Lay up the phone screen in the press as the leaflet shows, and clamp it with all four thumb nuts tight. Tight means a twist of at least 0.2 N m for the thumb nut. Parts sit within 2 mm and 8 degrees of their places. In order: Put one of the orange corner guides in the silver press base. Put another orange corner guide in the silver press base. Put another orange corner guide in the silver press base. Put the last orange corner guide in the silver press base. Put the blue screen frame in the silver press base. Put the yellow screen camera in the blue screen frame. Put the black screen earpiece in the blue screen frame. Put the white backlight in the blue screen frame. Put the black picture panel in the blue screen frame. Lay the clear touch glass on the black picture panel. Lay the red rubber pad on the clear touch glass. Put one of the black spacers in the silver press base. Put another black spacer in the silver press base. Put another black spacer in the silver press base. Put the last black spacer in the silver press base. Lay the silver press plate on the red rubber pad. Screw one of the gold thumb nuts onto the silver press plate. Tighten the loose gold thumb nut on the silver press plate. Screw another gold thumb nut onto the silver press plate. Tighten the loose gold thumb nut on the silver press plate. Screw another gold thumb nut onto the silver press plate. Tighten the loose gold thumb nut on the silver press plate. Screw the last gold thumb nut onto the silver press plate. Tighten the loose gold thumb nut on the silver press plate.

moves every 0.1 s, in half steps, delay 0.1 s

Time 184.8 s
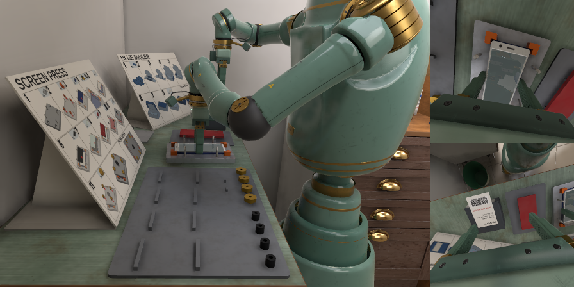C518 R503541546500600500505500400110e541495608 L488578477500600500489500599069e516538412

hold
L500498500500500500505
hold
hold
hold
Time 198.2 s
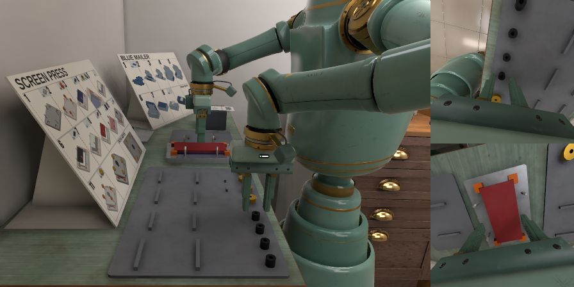C518 R488569479500600500510500401076e500519550 L520577388500600500400500495030e568502338

R428476546500506500500e500486524 L500502500
R424480548500506500497e501490520 L500502500500500500497
R424480548500506500500e499488516 L501502498
R423480549500506500497e498486511 L501502498500500500497
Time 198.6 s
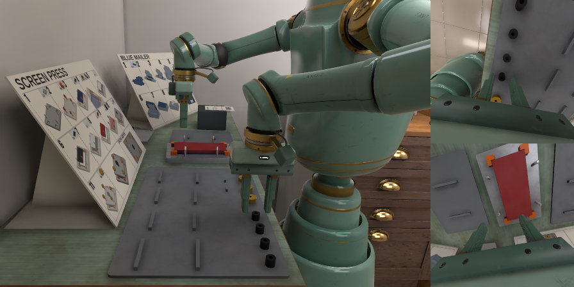C518 R473562488500600500507500400070e500514555 L520578388500600500400500495030e568502338

R422482548500506500500 L500502500
R419482549502506501497 L502502501
R419482549502506501500 L502504501
R421482546501506503497 L502504501
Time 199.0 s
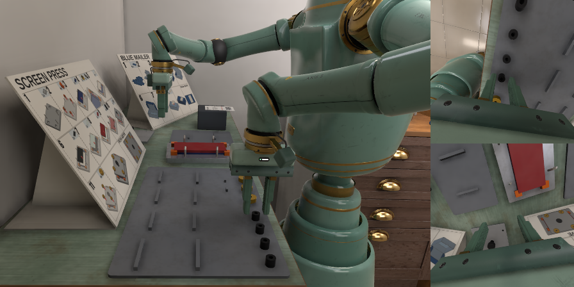C518 R456558499501600500502500400064e499511557 L520578388500600500400500495027e568503338

R427490540501504503500
R432498536501504503500 L503502502500500500503
R441508530
R449514526 L502502501500500500497
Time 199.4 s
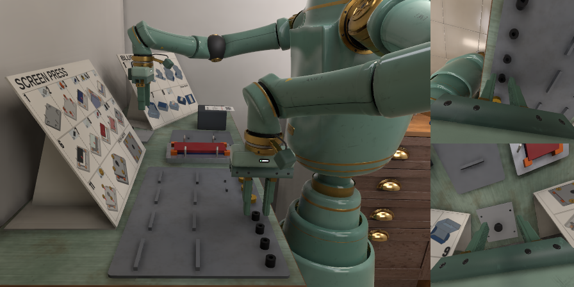C518 R440556508501600500498500400061e497508552 L520579388500600500400500495030e568503338

R462514518 L501502498
R474508509 L501502498
R486504503
hold
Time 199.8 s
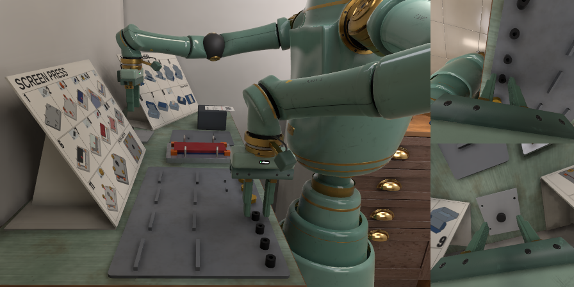C518 R431559513501600500498500400061e495507546 L520580388500600500400500495027e568503338

hold
hold
L502500501500500500503
hold
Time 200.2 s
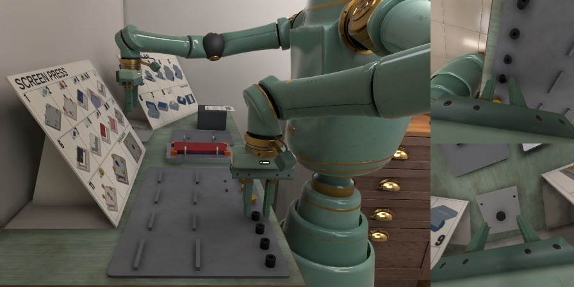C518 R430559513500600500498500400061e495507545 L520580388500600500400500495027e568503338

hold
L500498500500500500497
hold
L500500500500500500497
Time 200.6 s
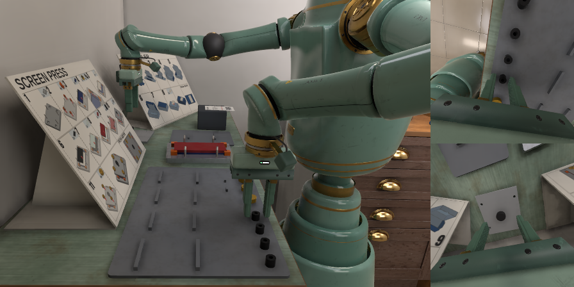C518 R430559513500600500498500400061e495507545 L520580388500600500400500495027e568503338

L502502501
L502504501
L502502501
hold
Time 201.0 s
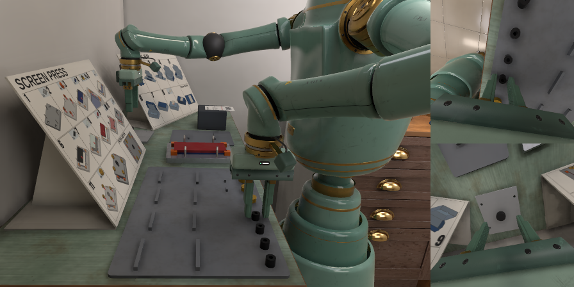C518 R430559513500600500498500400061e495507545 L520581388500600500400500495024e568504338

hold
L502500501500500500497
hold
L500498500500500500497
L500498500500500500497
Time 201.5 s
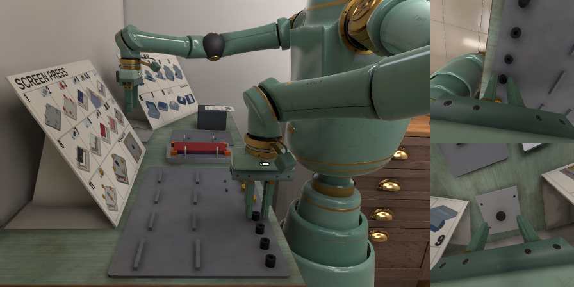C518 R430559513500600500498500400061e495507545 L520581388500600500400500495021e568504338

L500500500499500502497
L500500500499500502497
L502498501500500500497
hold
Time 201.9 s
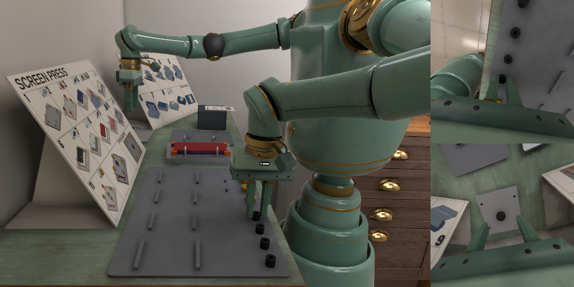C518 R430559513500600500498500400061e495507545 L520581388500600500400500495016e568504338

L500500500500500500497
R502498501
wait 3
L502488501
L502474504
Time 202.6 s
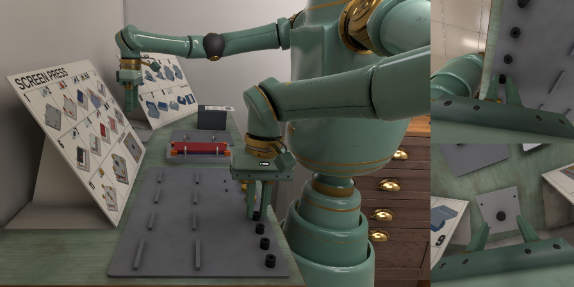C518 R430559513500600500498500400061e495507545 L520580388500600500400500495015e568504338

L495456518
L490442537
L486440556
L485448572
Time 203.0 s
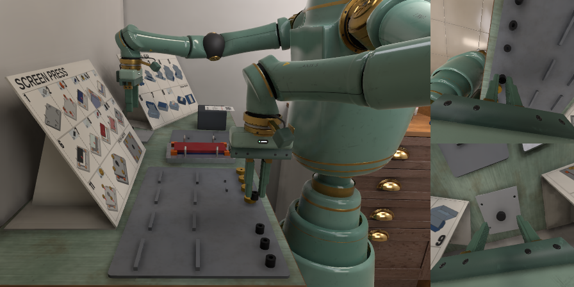C518 R430559513500600500498500400061e495507545 L519570394499600500400499495015e566503338

L480468583500498500500
L474486589
L473494593501498498500
L477494595501498498500
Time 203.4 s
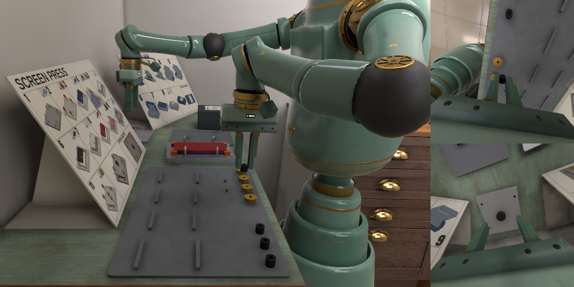C518 R430559513500600500498500400061e495507545 L514564412500600500400500494015e550514346

L479498595500498500500
L478504594500496500500
L478506594
L479504595502498501500
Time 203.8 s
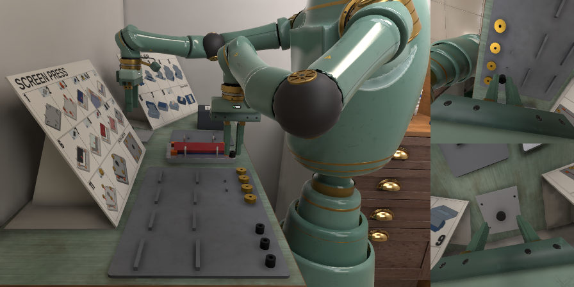C518 R430559513500600500498500400061e495507545 L509565432501600500400501491015e529521361

L481500593e440514585
L482498594502498501500e448510588
L482498591e456504586
L482498584502498501500e465504580
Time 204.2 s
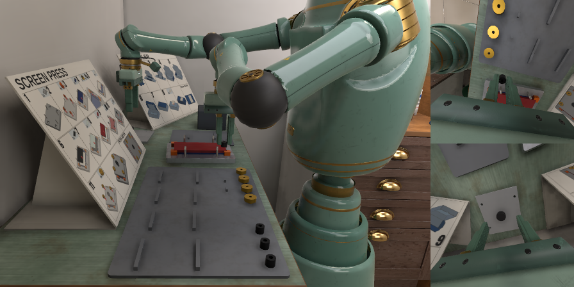C518 R430559513500600500498500400061e495507545 L505565453500600500401500490015e515523380

L486508560
L491516538
L495516518
L498514506
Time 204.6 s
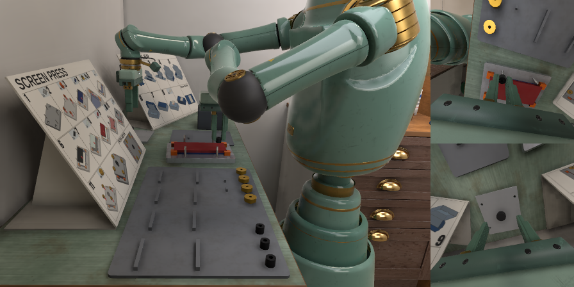C518 R430559513500600500498500400061e495507545 L502567465500600500401500489015e510524394

L499510502
L502506501
hold
hold
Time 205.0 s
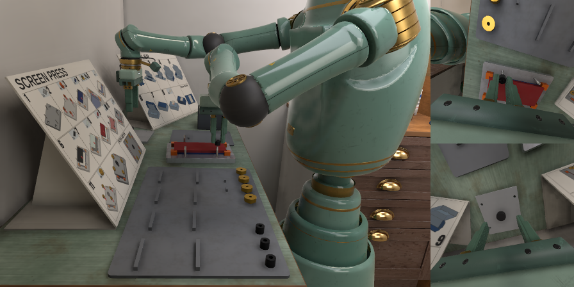C518 R430559513500600500498500400061e495507545 L502569465500600500401500489015e511526394

hold
L498502499
L498504499
L498504499
L500504500
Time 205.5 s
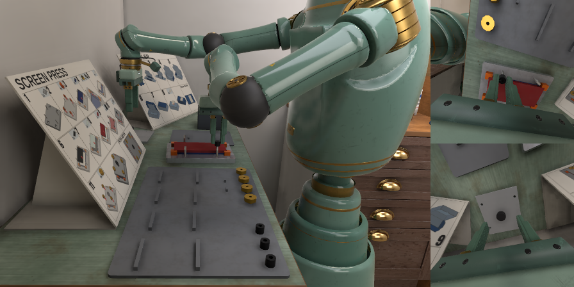C518 R430559513500600500498500400061e495507545 L501570465500600500401500489015e512527394

hold
L502502501
hold
hold
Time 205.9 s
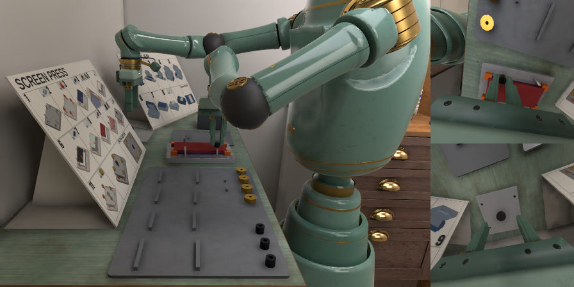C518 R430559513500600500498500400061e495507545 L501571465500600500401500489015e512527394

L501502498
L501504498
L503508499
L503510499
